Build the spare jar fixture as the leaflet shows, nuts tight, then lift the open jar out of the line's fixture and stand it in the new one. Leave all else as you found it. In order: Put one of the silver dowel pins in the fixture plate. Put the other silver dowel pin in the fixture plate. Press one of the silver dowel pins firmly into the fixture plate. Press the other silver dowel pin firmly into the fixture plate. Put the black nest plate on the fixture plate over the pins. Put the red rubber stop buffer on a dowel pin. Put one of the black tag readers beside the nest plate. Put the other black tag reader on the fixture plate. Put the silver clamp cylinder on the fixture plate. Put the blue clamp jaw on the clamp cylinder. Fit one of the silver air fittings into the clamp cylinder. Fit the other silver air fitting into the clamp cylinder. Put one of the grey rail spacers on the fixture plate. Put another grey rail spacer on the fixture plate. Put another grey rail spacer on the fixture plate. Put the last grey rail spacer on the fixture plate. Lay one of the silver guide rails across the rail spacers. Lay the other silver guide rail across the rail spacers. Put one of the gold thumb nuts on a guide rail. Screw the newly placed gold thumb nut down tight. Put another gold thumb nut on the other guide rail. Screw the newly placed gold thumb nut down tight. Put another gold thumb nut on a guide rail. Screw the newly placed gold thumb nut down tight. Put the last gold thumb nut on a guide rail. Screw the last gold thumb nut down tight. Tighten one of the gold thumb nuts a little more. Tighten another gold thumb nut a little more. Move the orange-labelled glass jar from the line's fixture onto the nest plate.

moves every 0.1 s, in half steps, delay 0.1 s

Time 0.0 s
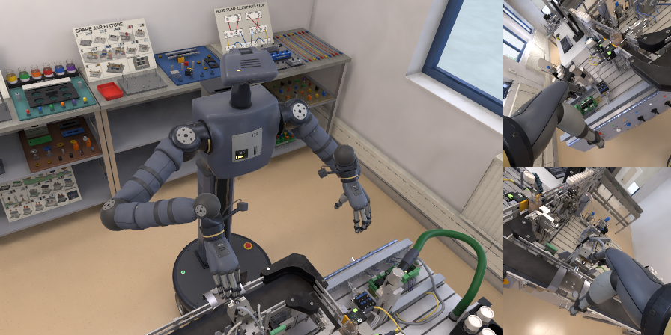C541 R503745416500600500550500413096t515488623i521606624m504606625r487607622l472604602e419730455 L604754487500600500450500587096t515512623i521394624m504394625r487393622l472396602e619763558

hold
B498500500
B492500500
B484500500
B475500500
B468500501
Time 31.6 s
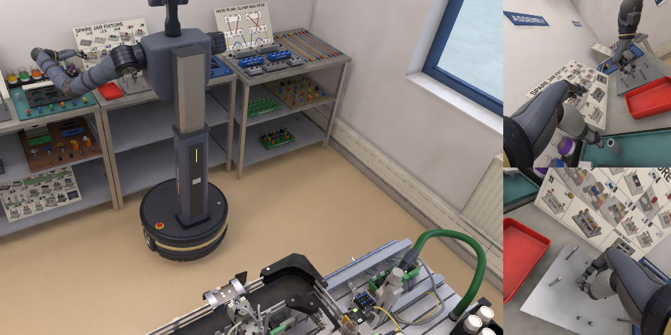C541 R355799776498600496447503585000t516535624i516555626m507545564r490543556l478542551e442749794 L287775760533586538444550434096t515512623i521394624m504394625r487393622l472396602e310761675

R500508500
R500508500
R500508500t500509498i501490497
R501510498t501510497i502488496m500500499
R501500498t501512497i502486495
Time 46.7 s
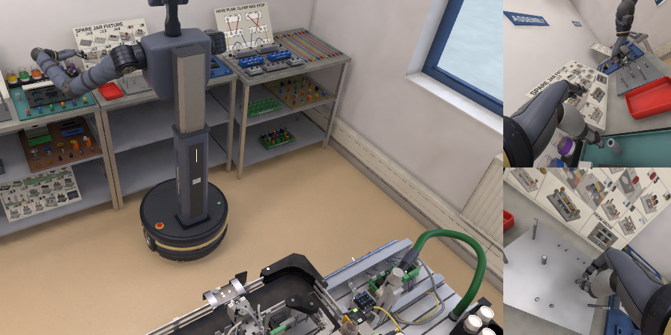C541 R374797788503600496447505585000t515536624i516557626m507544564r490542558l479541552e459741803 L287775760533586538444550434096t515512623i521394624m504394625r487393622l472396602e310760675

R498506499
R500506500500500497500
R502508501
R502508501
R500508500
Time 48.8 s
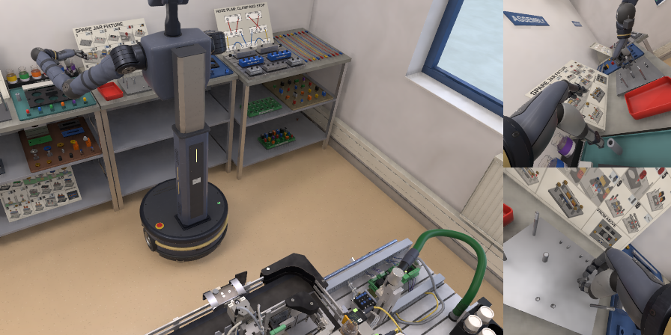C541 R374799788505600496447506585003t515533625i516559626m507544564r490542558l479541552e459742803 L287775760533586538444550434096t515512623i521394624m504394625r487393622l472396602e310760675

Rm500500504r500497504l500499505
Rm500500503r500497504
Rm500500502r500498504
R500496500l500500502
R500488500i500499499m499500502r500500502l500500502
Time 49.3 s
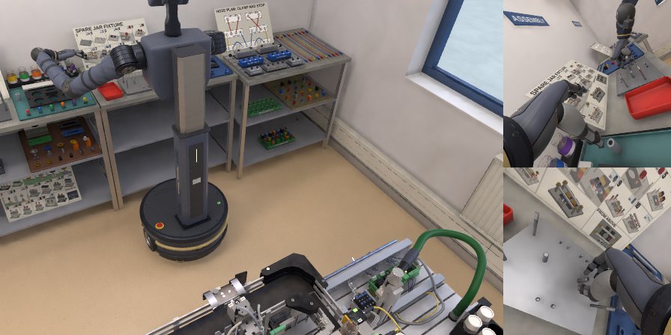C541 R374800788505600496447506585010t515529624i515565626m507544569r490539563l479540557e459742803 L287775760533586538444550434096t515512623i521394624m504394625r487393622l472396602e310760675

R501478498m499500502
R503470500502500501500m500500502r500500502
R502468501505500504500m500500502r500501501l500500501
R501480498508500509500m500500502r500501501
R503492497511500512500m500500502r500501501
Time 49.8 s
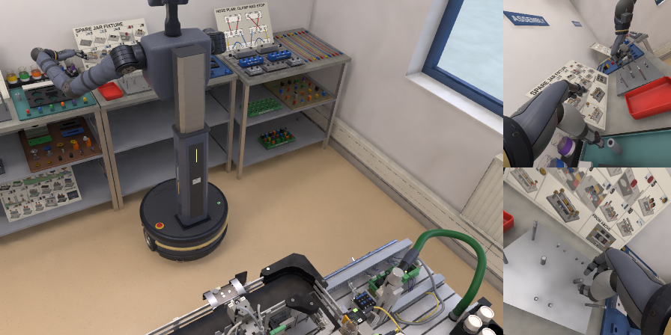C541 R374793788502600498447503585010t515529624i515564625m506543572r490540565l478540559e459739804 L287775760533586538444550434096t515512623i521394624m504394625r487393622l472396602e310760675

R504498495511500512500m500500502
R504498495511500512500
R503498497511500512500
R503498497513500513500
R504498498512500514500
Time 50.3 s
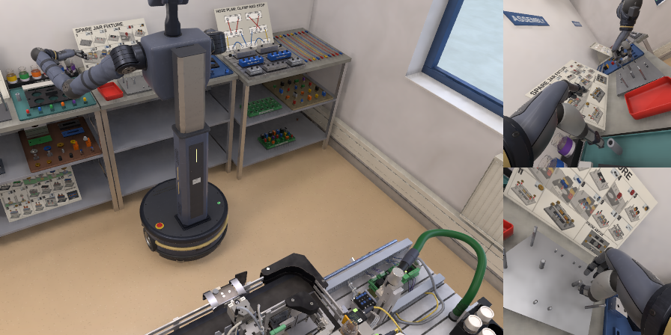C541 R374792788491599509448487584010t515529624i515564625m506543574r490540566l478540559e462741803 L287775760533586538444550434096t515512623i521394624m504394625r487393622l472396602e310760675

R501496496510498513500e501486506
R501496493511498512500e476438517
R503496497511500512500e459402519
R506498499510500510500e454400509
R506498499507500508500e456418500
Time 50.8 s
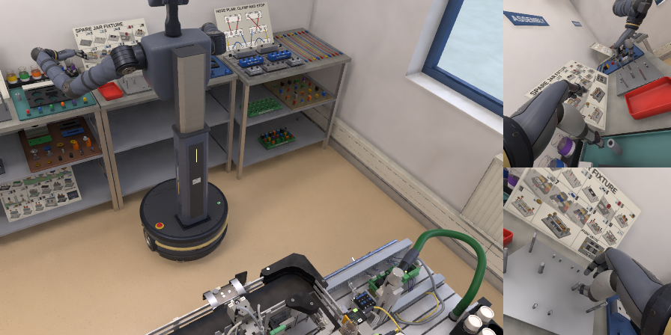C541 R374791787479596520450472582010t515529624i515564625m506543574r490540566l478540559e455724806 L287775760533586538444550434096t515512623i521394624m504394625r487393622l472396602e310760675

R504498501505500507500e464442497
Re473464496
Re484482497
R500498500
hold
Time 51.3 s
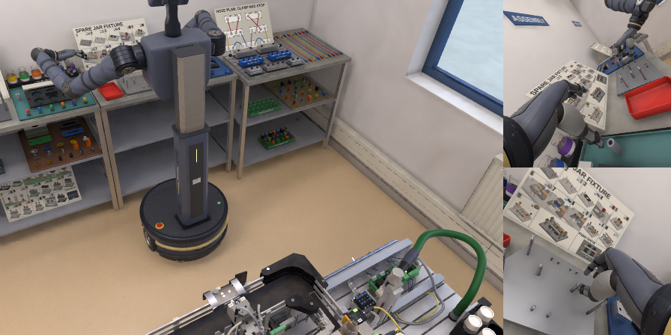C541 R375791787475594523451467581010t515529624i515564625m506543574r490540566l478540559e450715806 L287775760533586538444550434096t515512623i521394624m504394625r487393622l472396602e310761675

hold
R500500500502502501500t501501500i500502501
Rt520505500i500512502m499500509r500499503
R501500498500500500500t541526489i499545496m498518538r499502523l500498509
Rt549545474i506565481m496565550r496534551l495512534
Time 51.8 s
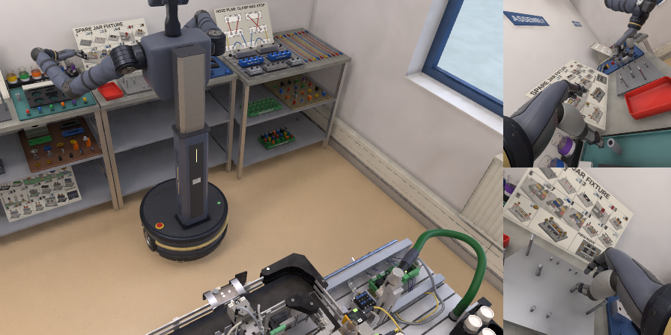C541 R375791787475594523452467581011t535535624i515579627m506543587r490539572l478539561e450716806 L287775760533586538444550434096t515512623i521394624m504394625r487393622l472396602e310761675

Rt531558459i509560475m498599525r493587541l485552543
Rt499555457i509538475m500593491r493598511l480577522
Rt490534472i507516486l482568496
Rt498511488i503502498m501511492l493534486
R500500500t501497502i497484514m500487509r500507494l501510492
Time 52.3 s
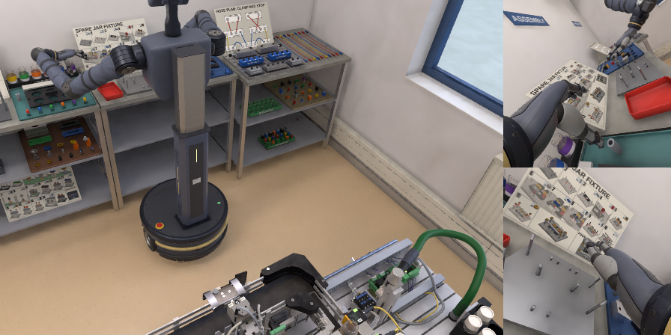C541 R375791787475594523451467581029t560601575i526641599m504650605r482639603l458616592e450716806 L287775760533586538444550434096t515512623i521394624m504394625r487393622l472396602e310761675

Rt497482511i491453528m499445520r501477513l503493505
Rt483470513i492425524m501408495r505425511l509453512
Rt471459506i496425511m502413462r507403476l516425489
Rt468461495i499453500m502448454r506428450l515435466
Rt477474492i500481497r503471453l514468460
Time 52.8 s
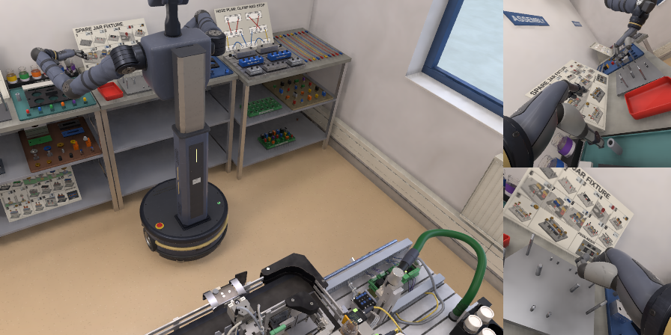C541 R375791787475594523451467581000t535561587i517556627m505546587r489543588l472544585e450716806 L287775760533586538444550434096t515512623i521394624m504394625r487393622l472396602e310761675

Rt487484496m501498492l507495478
Rt496496497m500499498r500500494l502499492
Rt497496498m500500495l501500495
R500502500i501496499l500500497e494494498
R501506498
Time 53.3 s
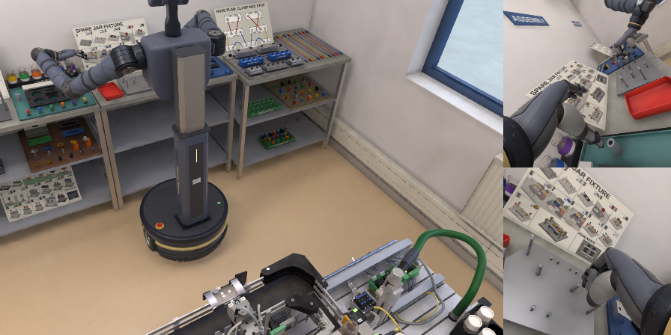C541 R375791787475594523451467581000t522545580i517551626m506544575r490540566l478539560e450715806 L287775760533586538444550434096t515512623i521394624m504394625r487393622l472396602e310760675

R501510498l500500499e487492497
R501512498l500500499
R501510498e490494497
R503508497
R503508497e490496497
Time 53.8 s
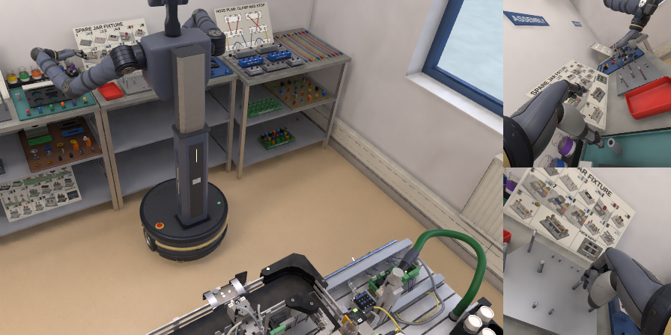C541 R375794786475594523451467581000t521544580i517548625m506544574r490540566l478539559e447714805 L287775760533586538444550434096t515512623i521394624m504394625r487393622l472396602e310760675

hold
hold
R500500500
hold
hold
R501502498
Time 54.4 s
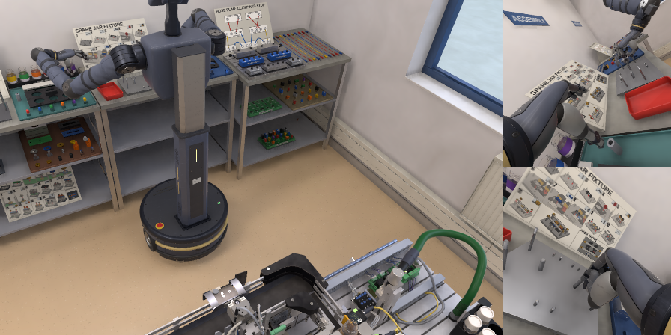C541 R375794786475594523451467581000t521544580i517548625m506544574r490540566l478539559e446714804 L287775760533586538444550434096t515512623i521394624m504394625r487393622l472396602e310760675

R500506500
R500512500
R500514500
R503516500
R503518500
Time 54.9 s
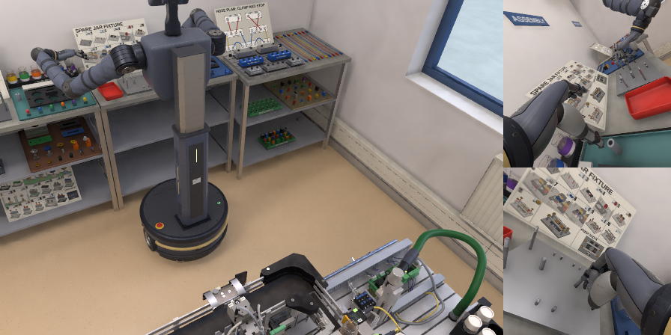C541 R375796786474593524452466581000t521544580i517549625m506544574r490540566l478539559e444713804 L287775759533586538444550434096t515512623i521394624m504394625r487393622l472396602e310760675

R502520501i500498499
R502520501498500496500i500497499
R503522503
R502520501i500497499
R503520500
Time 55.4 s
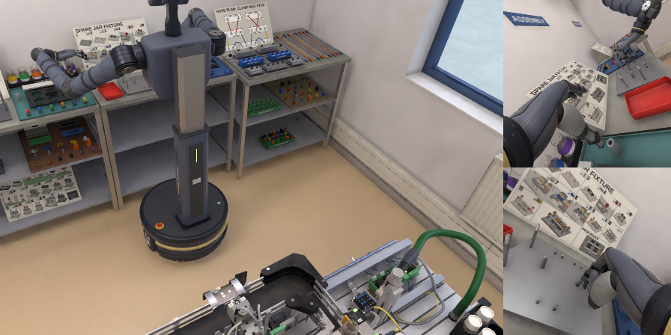C541 R375797786474594524452466581000t521544580i517549625m506544574r490540566l478539559e442713803 L287775759533586538444550434096t515512623i521394624m504394625r487393622l472396602e310760675

R504522501i500497499
hold
R503524503
hold
R504526501i500497499
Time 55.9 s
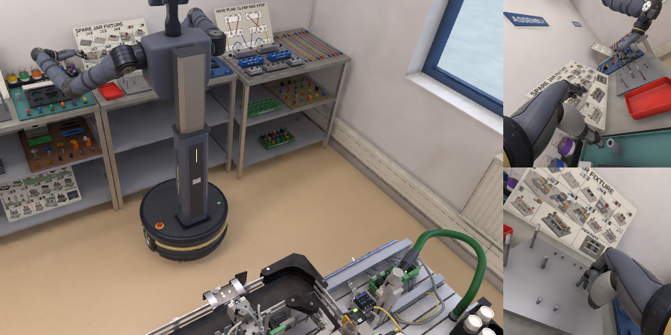C541 R375797786474593525452465580000t521544580i517548625m506544574r490540566l478539559e441712803 L287775759533586538444550434096t515512623i521394624m504394625r487393622l472396602e310760675

hold
Ri500496499
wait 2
R500502503497500497500
R502502501494500495500
R491494495494500495500
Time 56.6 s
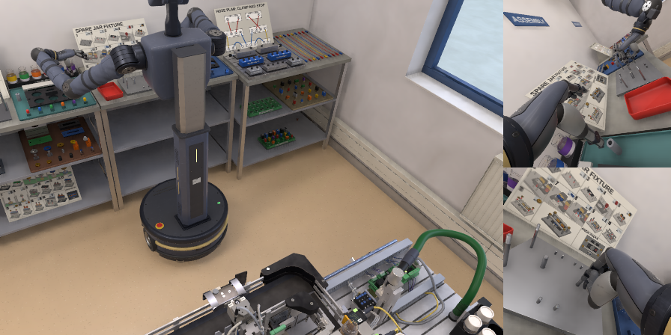C541 R375797786474594524451466581000t521544580i517546624m506544574r490540566l478539559e441711803 L287775759533586538444550434096t515512623i521394624m504394625r487393622l472396602e310760675

R480484484e494502498
R463486475i500502501e484522495
R454496471
R448502469
R450504467i500501500
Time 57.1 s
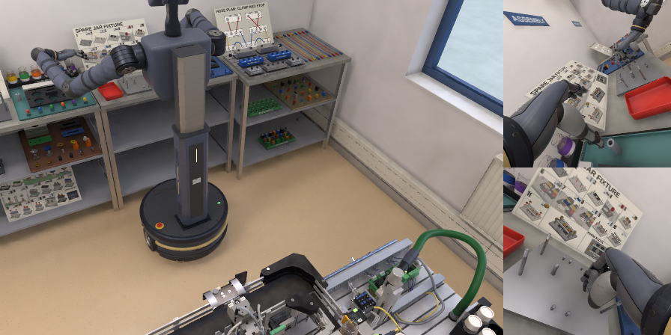C541 R366795781476595522451469581000t521544580i518547624m506544574r490540566l478539559e434714799 L287775760533586538444550434096t515512623i521394624m504394625r487393622l472396602e310760675

R458504469
R467504474
R477502481
R484500487i499502501
R492500494i499502501
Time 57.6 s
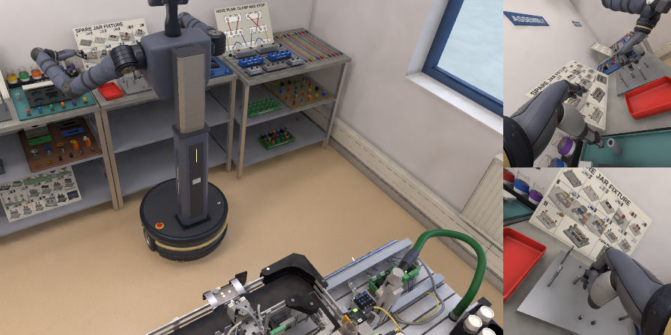C541 R357796774476595522451469581000t521544580i518545624m506544574r490540566l478539559e426717795 L287775760533586538444550434096t515512623i521394624m504394625r487393622l472396602e310760675

hold
Ri500502501
hold
hold
R502498501
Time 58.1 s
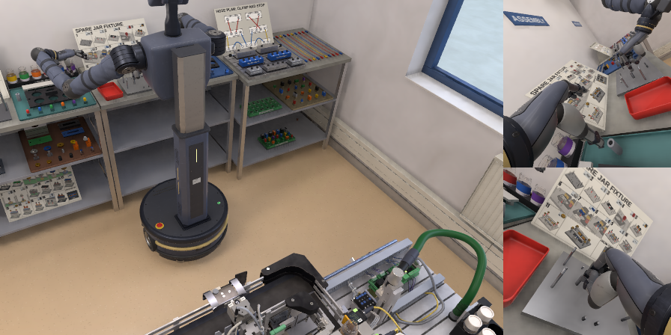C541 R356796773476595522451469581000t521544580i518547624m506544574r490540566l478539559e426717794 L287775760533586538444550434096t515512623i521394624m504394625r487393622l472396602e310760675

R502496501
R500492503
R499492504
R497494503
R496498505502500501500
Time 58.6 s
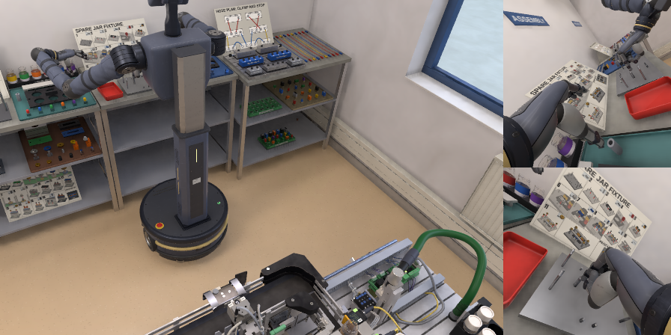C541 R356794774476595522451469581000t521544580i517548625m506544574r490540566l478539559e426716795 L287775760533586538444550434096t515512623i521394624m504394625r487393622l472396602e310760675

R497502507
R497502507502502501500
R498502506
hold
R500500500
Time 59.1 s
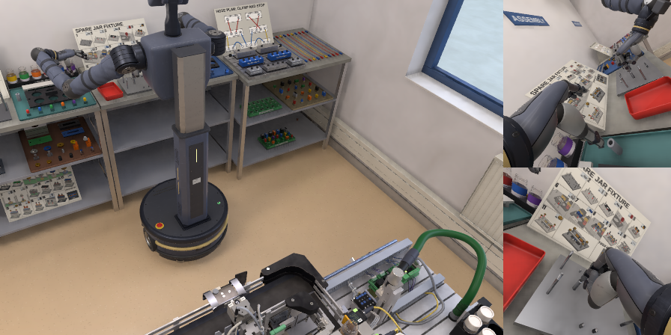C541 R355795776476594523452468581000t521544580i517548625m506544574r490540566l478539559e426716795 L287775760533586538444550434096t515512623i521394624m504394625r487393622l472396602e310760675

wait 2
R500502500
R500508500
R500514500
R500514500i500499500
R502516501
R503520500
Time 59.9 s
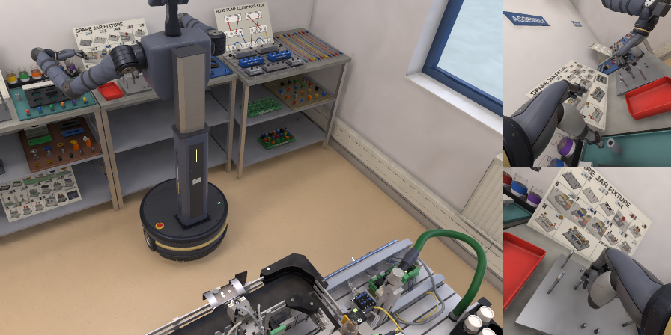C541 R355796776475594523452467581000t521544580i517549625m506544574r490540566l478539559e426718794 L287775759533586538444550434096t515512623i521394624m504394625r487393622l472396602e310760675

R503520500
R503522500
R503524500
hold
R503520500
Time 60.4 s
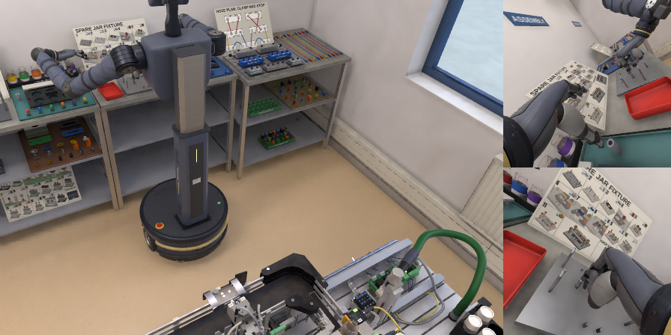C541 R355798776475594524452467581000t521544580i517547624m506544574r490540566l478539559e426719794 L287775759533586538444550434096t515512623i521394624m504394625r487393622l472396602e310760675

R503522500i499500500
R503524500
hold
R503526500
hold
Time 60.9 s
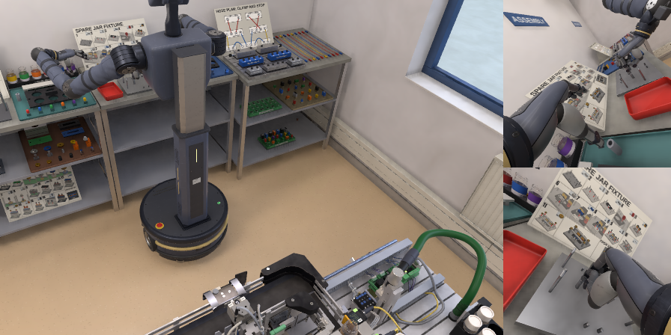C541 R355798776474594524452466581000t521544580i517549625m506544574r490540566l478539559e426719794 L288775759532586538444550434096t515512623i521394624m504394625r487393622l472396602e310760675

hold
Ri500498499
hold
hold
R499492502i500497499
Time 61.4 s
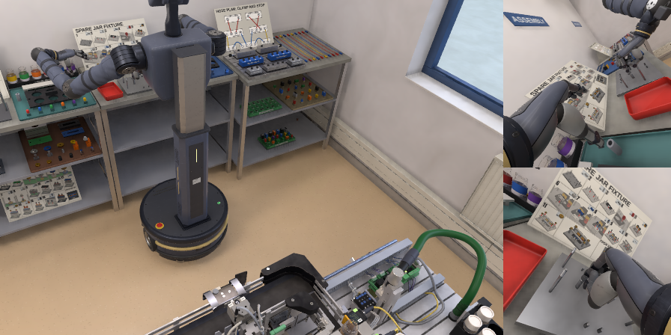C541 R355798776474594524453466581000t521544580i517549625m506544574r490540566l478539559e426719794 L288775759532586538444550434096t515512623i521394624m504394625r487393622l472396602e310760675

R502478501i500496499
R505450507
R511422509i500501500
R519422515496506499500
R528440525493512497500
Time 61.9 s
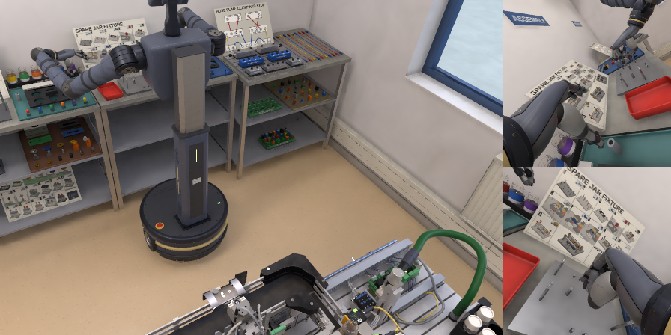C541 R357783778476595522453469583000t521544580i518545624m506544574r490540566l478539559e430708797 L287775759533586538444550434096t515512623i521394624m504394625r487393622l472396602e310760675

R544462541491520495500i500502501
R558480552488526493500i500502501
R570490554486528492500
R574492555485528490500
R573494556485530490500
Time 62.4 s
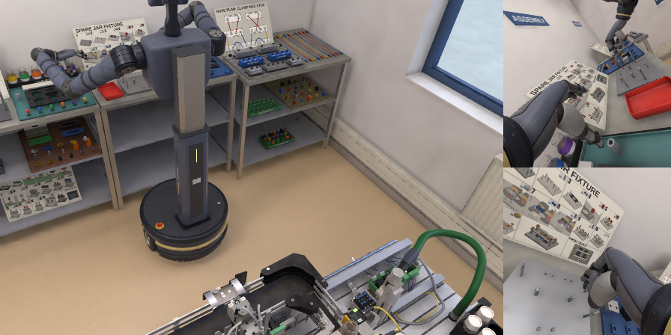C541 R374777791487598515472482594000t521544580i518547624m506544574r490540566l478539559e447702804 L287775760533586538444550434096t515512623i521394624m504394625r487393622l472396602e310760675

R570496559485530490500
R569498561485530490500
R569500561486530492500
R570500559488530493500
R572498558489530494500
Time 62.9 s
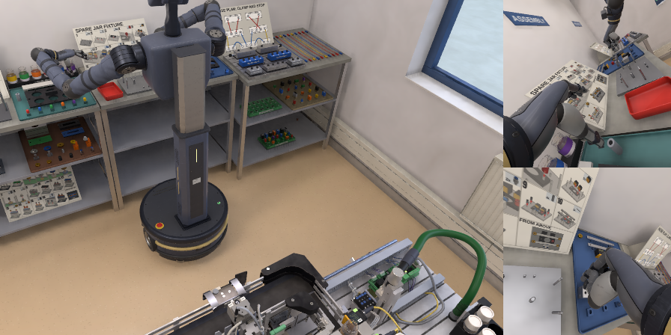C541 R394777807497600503500497600000t521544580i518547624m506544574r490540566l478539559e466701808 L287775760533586538444550434096t515512623i521394624m504394625r487393622l472396602e310760675

R569498561494532495500
R567502564495532496500
R565504563498532499500
R565506563501534498500
R568508560501534498500
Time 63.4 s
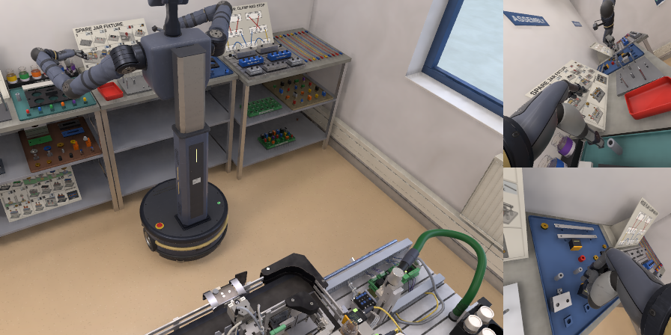C541 R413777824500600500531501595000t521544580i518547624m506544574r490540566l478539559e481702808 L287775760533586538444550434096t515512623i521394624m504394625r487393622l472396602e310760675

R569508558500534500500
R568508560500534500500
R565506560501534498500
R565504560501534498500e525500494
R566502561500534500500
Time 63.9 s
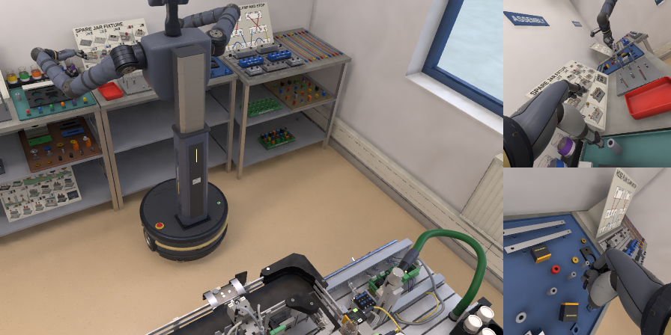C541 R431779841500600500560500580000t521544580i518547624m506544574r490540566l478539559e491704806 L287775760533586538444550434096t515512623i521394624m504394625r487393622l472396602e310761675

R565502563500534500500
R566504561501534498500
R566506558501534498500
R566506556500534500500
R561510555500532500500
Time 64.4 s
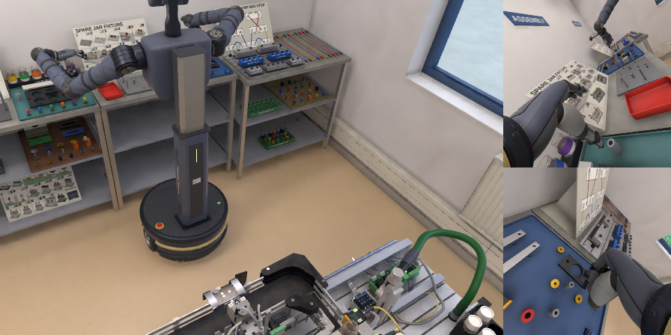C541 R450780858500600499583501556000t521544580i518547624m506544574r490540566l478539559e495707805 L287775760533586538444550434096t515512623i521394624m504394625r487393622l472396602e310761675

R552520550501528498500
R533536532501518498500
R514546514501508498500
R505542504
R501532498
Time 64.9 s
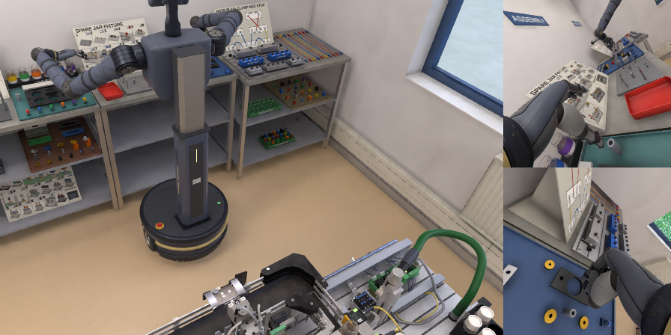C541 R458790865500600499590500543000t521544580i518547624m506544574r490540566l478539559e493712806 L287775760533586538444550434096t515512623i521394624m504394625r487393622l472396602e310761675

R501516498
R500504500
R500500500
hold
Ri499501500
Rt500501508i499509503m500500504
Rt498492529i500528505m499505522
Rt496468543i502542504m499522542
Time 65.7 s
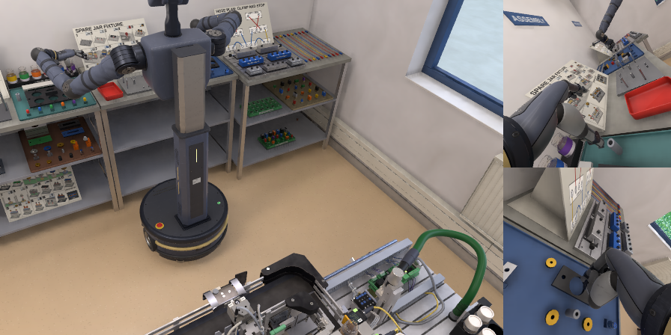C541 R458792865501600500590500543000t521544584i517550625m506544577r490540566l478539559e492713806 L287775760533586538444550434096t515512623i521394624m504394625r487393622l472396602e310761675

Rt495449535i504545500m500554545
Rt496453517i506534496m501553529l501500500
Rt498470501i505520496m501541510
Rt499488497i503510497m501519500
hold
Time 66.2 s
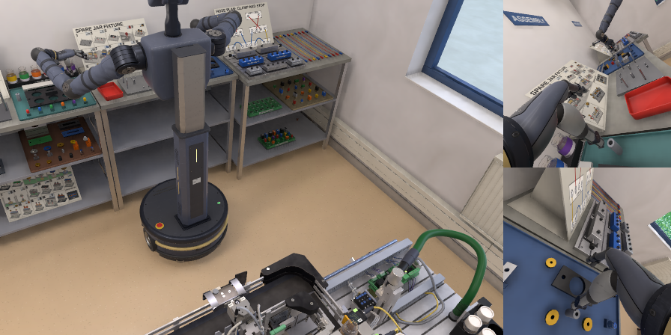C541 R458792865500600500590500543096t515491624i523604625m506601626r490540566l479539559e492713806 L287775760533586538444550434096t515512623i521394624m504394625r487393622l472396602e310761675

hold
Rt500499500
hold
hold
R500502500t500507501i500498500m500497500
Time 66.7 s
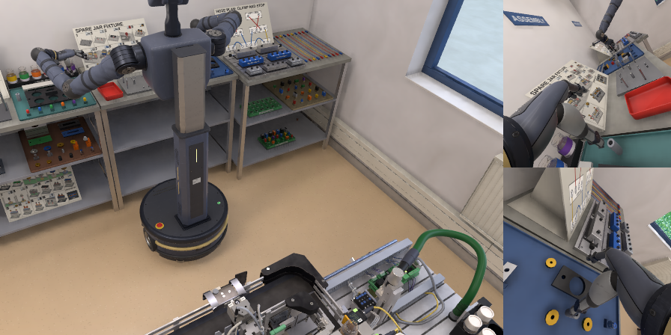C541 R458792865500600500590500543096t515487623i523603625m506606625r490540566l479539559e492713806 L287775760533586538444550434096t515512623i521394624m504394625r487393622l472396602e310761675

R502506501t500512501i500490500m500489500
R502508501t500512501i500490500m500488500
R500508500t500512500m500488500
R500510500t500506500m500495500
R500512500t500505500i501496500m500495500
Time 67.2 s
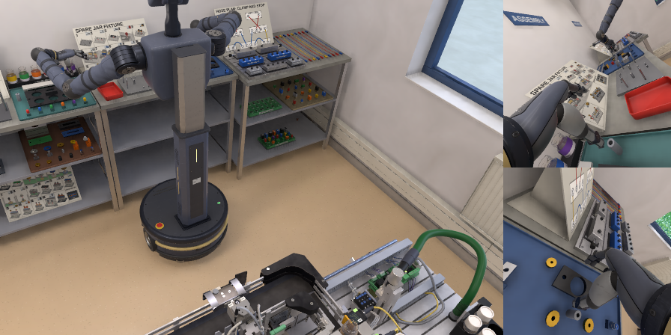C541 R458794865501600500590500543075t515503624i523592625m506593625r490540566l479539559e492714806 L287775760533586538444550434096t515512623i521394624m504394625r487393622l472396602e310761675

R500518500t500503500i500499500m500499500
R498522499500500503500t500507500i500497500m500497500r500500499l500500499
R498524499t500501500i500498500m500497500r500500501l501500500
R500524500t500503500r501500500e490506502
R500522500t500497500r500500501l500500501
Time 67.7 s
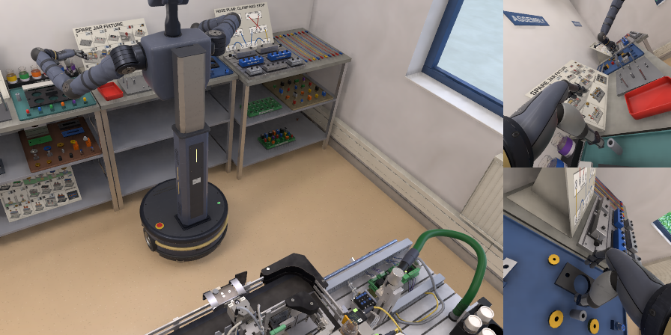C541 R458800865499600500590501543065t515508624i524589625m506589625r490540566l479539559e490716807 L287775760533586538444550434096t515512623i521394624m504394625r487393622l472396602e310761675

R499518502i500499500
R502516501
R502510501
hold
hold
